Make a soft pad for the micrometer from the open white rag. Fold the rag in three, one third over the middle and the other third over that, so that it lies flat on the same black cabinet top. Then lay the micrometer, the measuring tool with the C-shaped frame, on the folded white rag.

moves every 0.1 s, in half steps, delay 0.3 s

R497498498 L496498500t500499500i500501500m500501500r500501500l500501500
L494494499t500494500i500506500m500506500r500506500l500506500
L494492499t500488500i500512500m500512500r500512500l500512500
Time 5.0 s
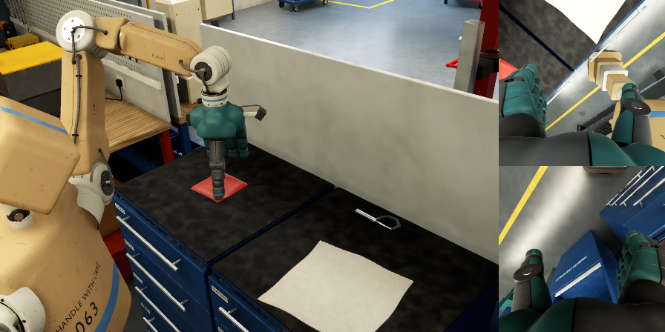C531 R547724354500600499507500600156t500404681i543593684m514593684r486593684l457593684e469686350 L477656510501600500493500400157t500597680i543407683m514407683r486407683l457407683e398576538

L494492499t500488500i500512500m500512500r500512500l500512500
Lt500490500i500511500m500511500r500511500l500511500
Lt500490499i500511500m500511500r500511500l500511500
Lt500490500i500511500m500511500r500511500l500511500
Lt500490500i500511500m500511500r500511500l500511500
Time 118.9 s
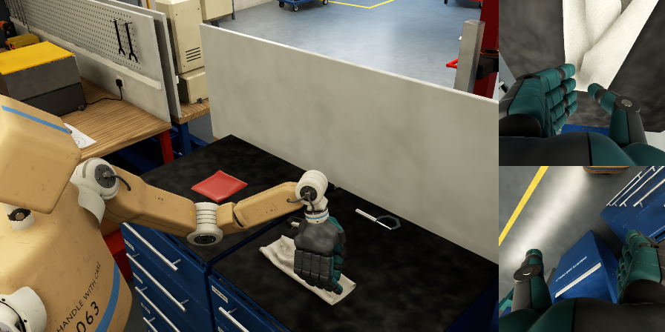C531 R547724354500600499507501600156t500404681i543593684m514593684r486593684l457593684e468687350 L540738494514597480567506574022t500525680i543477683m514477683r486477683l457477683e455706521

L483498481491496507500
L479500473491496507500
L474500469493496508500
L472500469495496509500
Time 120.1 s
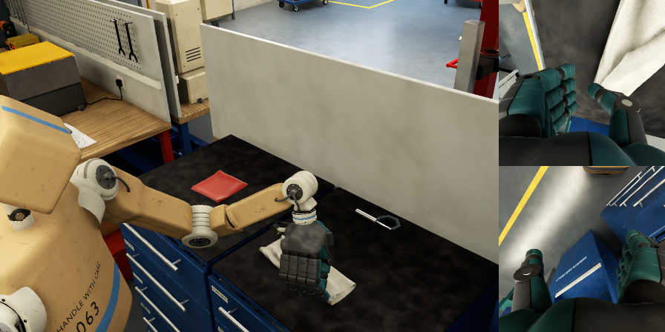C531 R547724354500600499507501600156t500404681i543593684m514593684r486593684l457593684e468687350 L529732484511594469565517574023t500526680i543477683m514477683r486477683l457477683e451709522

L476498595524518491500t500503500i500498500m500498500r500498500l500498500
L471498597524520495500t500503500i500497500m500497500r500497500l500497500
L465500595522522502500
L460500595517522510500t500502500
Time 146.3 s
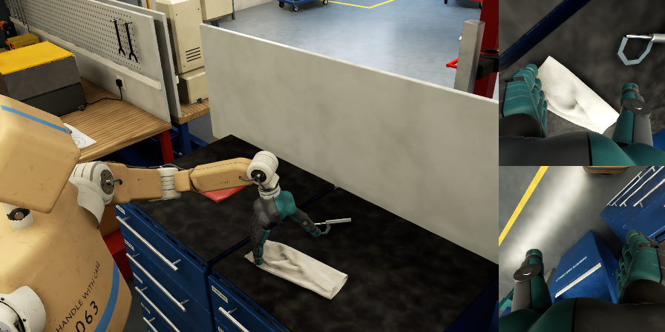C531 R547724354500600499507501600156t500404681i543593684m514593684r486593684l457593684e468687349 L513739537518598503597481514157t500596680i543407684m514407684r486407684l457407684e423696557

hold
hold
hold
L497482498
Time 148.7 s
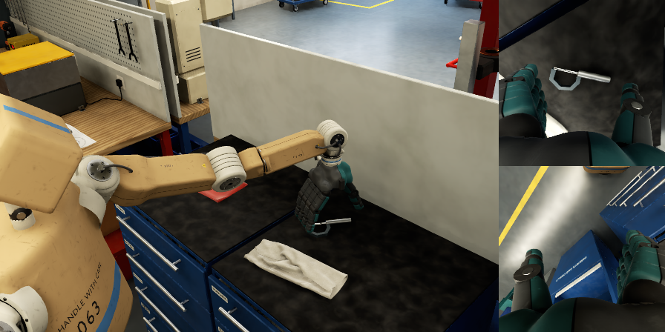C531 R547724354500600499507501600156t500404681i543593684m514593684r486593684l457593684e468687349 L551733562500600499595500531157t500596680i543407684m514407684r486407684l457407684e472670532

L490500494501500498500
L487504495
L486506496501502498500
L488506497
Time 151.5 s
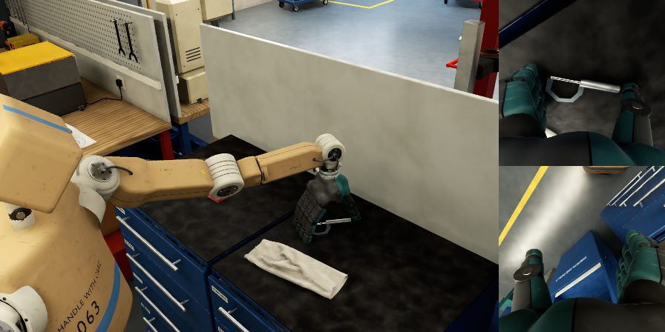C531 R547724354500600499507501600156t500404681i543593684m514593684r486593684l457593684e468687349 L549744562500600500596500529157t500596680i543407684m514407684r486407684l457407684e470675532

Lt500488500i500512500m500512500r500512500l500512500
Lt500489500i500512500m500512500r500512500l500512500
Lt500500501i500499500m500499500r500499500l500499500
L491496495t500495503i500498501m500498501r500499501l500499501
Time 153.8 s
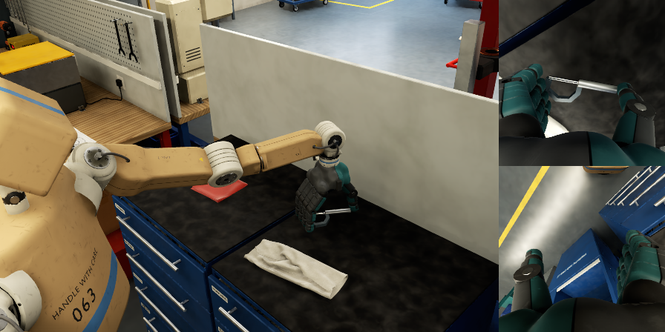C531 R547712354501600499507500600156t500404681i543593684m514593684r486593684l457593684e468677349 L549732563500600500596500529144t500586682i543416684m514416684r486416684l457416684e470665532

Le517470482
hold
hold
hold
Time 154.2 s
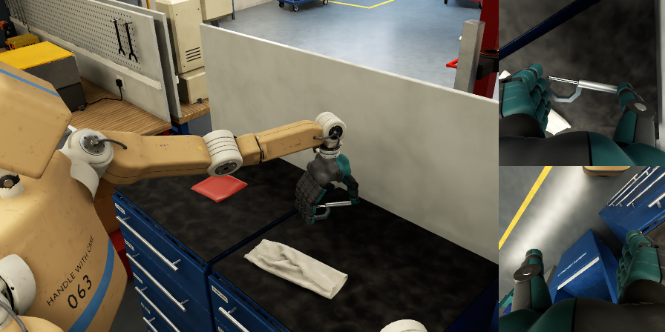C531 R546706354500600499507501600156t500404681i543593684m514593684r486593684l457593684e468670349 L549726563500600500596500529144t500586682i543416684m514416684r486416684l457416684e470657532

L482492483501506498500
L473494470501512498500
L463496457501520498500
L458496445501526498500
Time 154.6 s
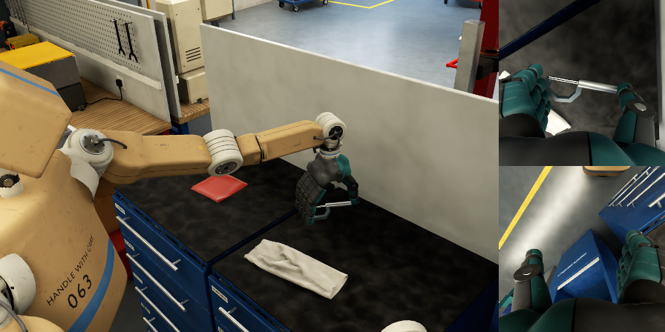C531 R547707354500600499507501600156t500404681i543593684m514593684r486593684l457593684e468670349 L549727563500600500596500529144t500586682i543416684m514416684r486416684l457416684e470657532

L453498435500530500500
L452498432498532499500
L451498429498534499500
L451500429497534501500
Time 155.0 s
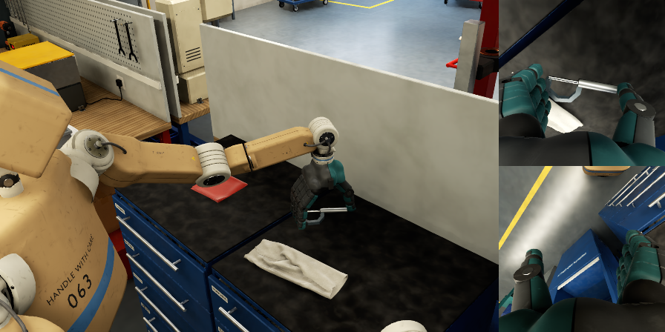C531 R546706354500600499507501600156t500404681i543593684m514593684r486593684l457593684e468670349 L543727555501600502599498515144t500586682i543416684m514416684r486416684l457416684e460670536

L451500429499534502500
L451500429500532500500
L451498429500534500500
L452500432499532502500
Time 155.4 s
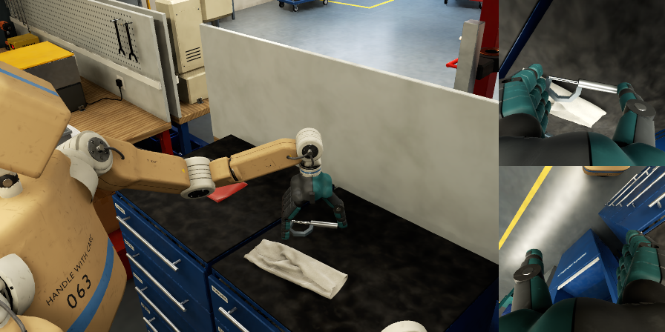C531 R547706354500600499507501600156t500404681i543593684m514593684r486593684l457593684e468670349 L533727540503600502599497490144t500586682i543416684m514416684r486416684l457416684e450681538

L458512441499528502500
L467526453498524503500
L481530470496514502500
L492526486
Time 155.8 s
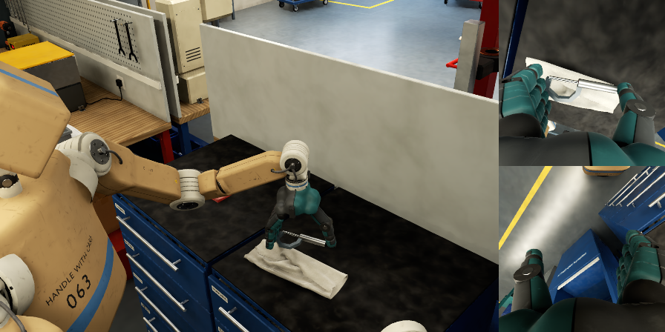C531 R547706354500600499507501600156t500404681i543593684m514593684r486593684l457593684e468670349 L523728526504600502594497466144t500586682i543416684m514416684r486416684l457416684e442689536

L497514498499500502500
hold
hold
Lt500489502
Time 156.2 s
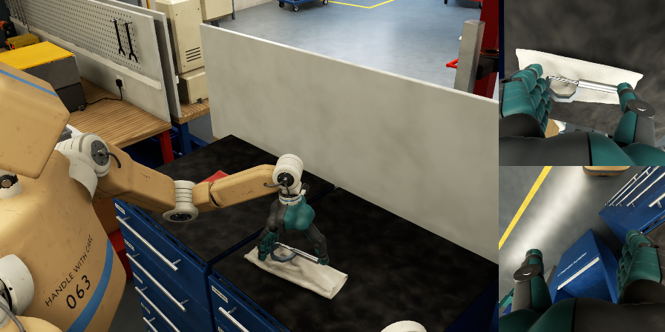C531 R547707354500600499507501600156t500404681i543593684m514593684r486593684l457593684e468670350 L519734519503600501590497456144t500586682i543416684m514416684r486416684l457416684e439695532

hold
hold
L499498497499500502500
L501502498500502504500
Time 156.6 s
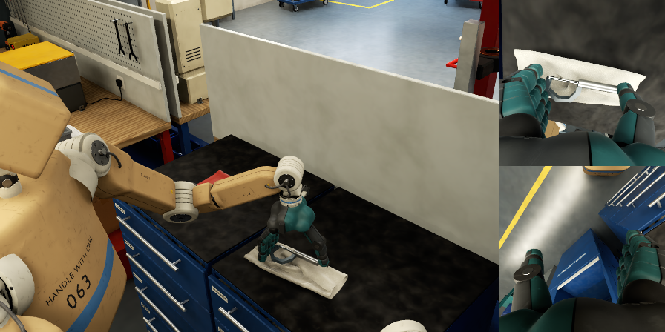C531 R547706354500600499507501600156t500404681i543593684m514593684r486593684l457593684e468670350 L519736519502600500590498456144t500586682i543416684m514416684r486416684l457416684e439695532

L501504498
L498506499
L497506498
L497506498
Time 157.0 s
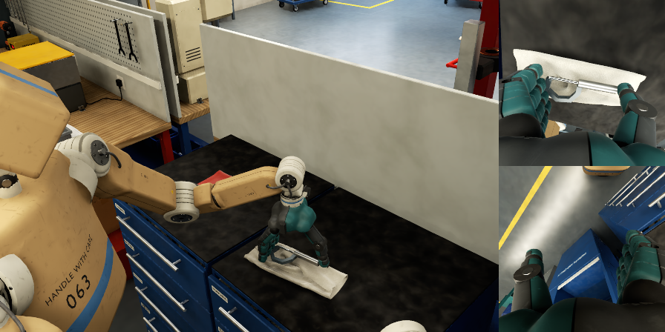C531 R547706354500600499507501600156t500404681i543593684m514593684r486593684l457593684e468670350 L519736519501600500590499455144t500586681i543416684m514416684r486416684l457416684e440695531

L497506498
L498506499
L498506499
L497506498
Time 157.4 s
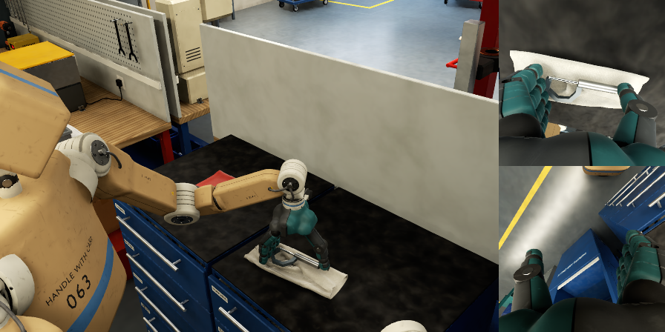C531 R547706354500600499507501600156t500404681i543593684m514593684r486593684l457593684e468670350 L520739519500600500589500455144t500586681i543416684m514416684r486416684l457416684e440695530

L497506498t500486504i500506501m500506501r500506501l500506501
L497506498
L497506498
L497506498
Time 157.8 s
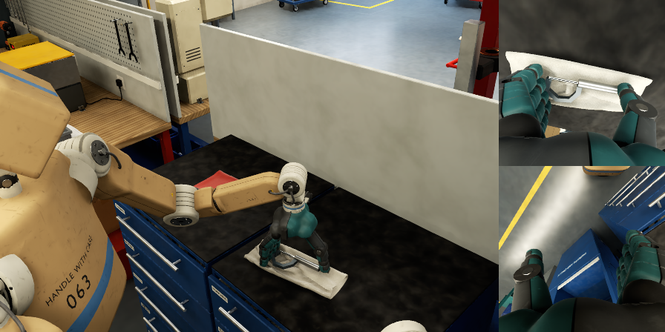C531 R547707354500600499507501600156t500404681i543593684m514593684r486593684l457593684e468670350 L520741519500600500589500455144t500586681i543416684m514416684r486416684l457416684e439696529

L497494498
hold
hold
hold
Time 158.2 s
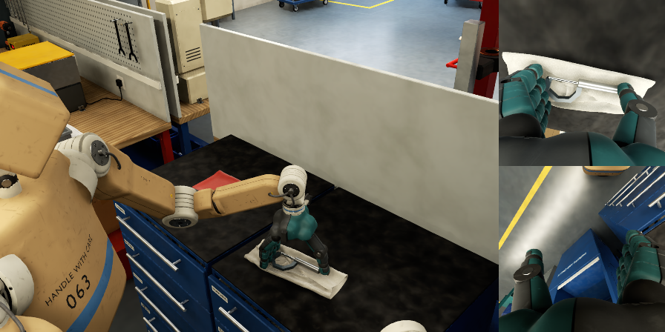C531 R546706354500600499507501600156t500404681i543593684m514593684r486593684l457593684e468670350 L520743519500600500589500455144t500586681i543416684m514416684r486416684l457416684e439697528

hold
hold
hold
Lt500489503i500504501m500504501r500504501l500504501
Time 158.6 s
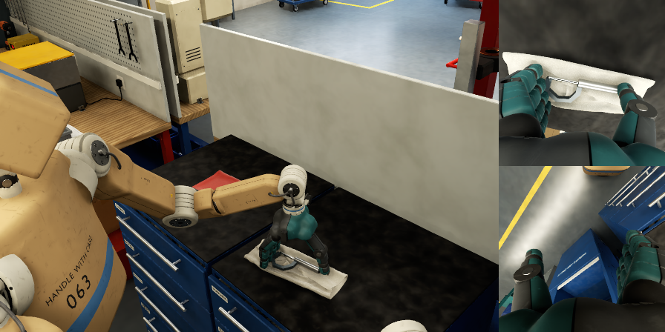C531 R547706354500600499507501600156t500404681i543593684m514593684r486593684l457593684e468670350 L520743519500600500589500455144t500586681i543416684m514416684r486416684l457416684e439697529

Lt500499502i500497501m500498501r500498501l500497501
L497492498t500505501i500494501m500497501r500497501l500494501
L497480498t500510499i500494500m500491499r500491499l500494500
L496466500500500496500t500509498i500493499m500492499r500492499l500493499
L497448501502500492500m500495499r500495499
L499438506502500492500
L510434527502500492500
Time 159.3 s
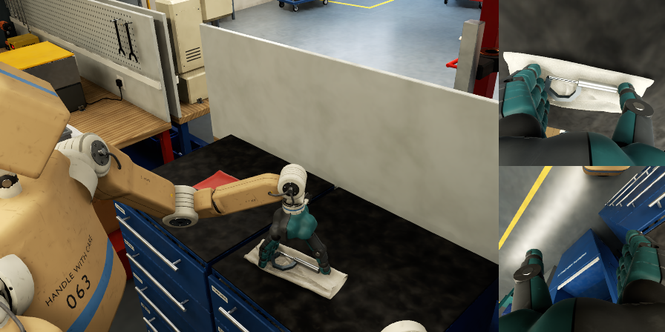C531 R547706354500600499507501600156t500404681i543593684m514593684r486593684l457593684e468670350 L520742519500600500589500455151t500589682i543413685m514413685r486413685l457413685e439696529

L520436549501500494500
L528440567500500496500
L531446577500500496500
L532446579501500494500
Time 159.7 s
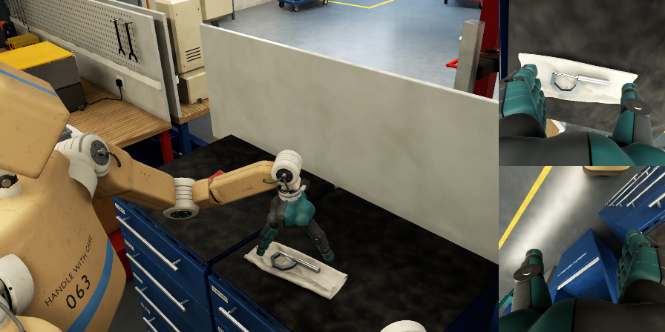C531 R546706354500600499507501600156t500404681i543593684m514593684r486593684l457593684e468670350 L521730522506600502589495455157t500596680i543407683m514407683r486407683l457407683e439692535

L531446577503500495500
L528452570503500495500
L525458559
L517466545503498495500
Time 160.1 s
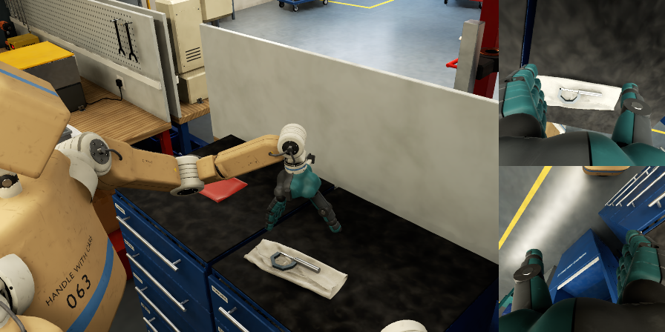C531 R547706354500600499507501600156t500404681i543593684m514593684r486593684l457593684e468670350 L528718538510600502589492455157t500596680i543407683m514407683r486407683l457407683e443679545

L509476528
L502486513
L498492503501500498500
L497496498
